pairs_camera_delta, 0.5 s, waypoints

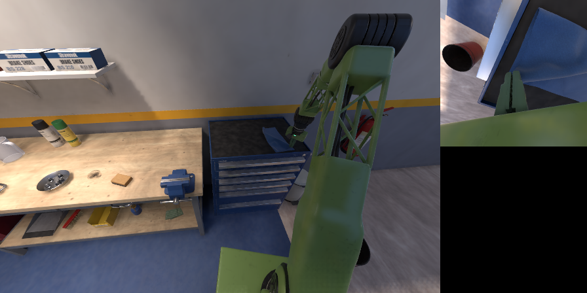R 476 4 991, 1 74 67, -75 -44 49, 1. Base. Head 8 42. Camera 1652, 0 -74 -67

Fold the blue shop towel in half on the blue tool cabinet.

position x=+6 y=+4 z=+3 rotation rx=+0.0 ry=-0.6 rz=-0.4 grip=-1 | base forward=+0 left=+0 turn_left=+0.0 | head pan=+0.1 tilt=+0.1
